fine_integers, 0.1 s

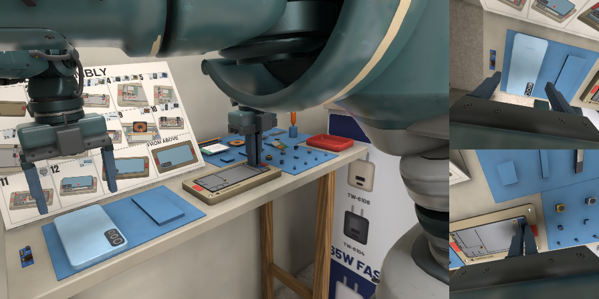R 367 -38 29, 0 0 -100, 1 -100 0, 5. L 361 341 74, 0 0 -100, 1 -100 0, 92. Base. Camera -116 395 271, 77 -56 -31, -60 -80 -6
36653,-3751,2916,-31411,-139,20,512,36121,34060,7413,-31374,-103,-33,9154,0,0,0

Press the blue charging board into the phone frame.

36653,-3650,2967,-31411,-140,20,4512,36172,34074,7394,-31376,-103,-22,9154,-1,0,0
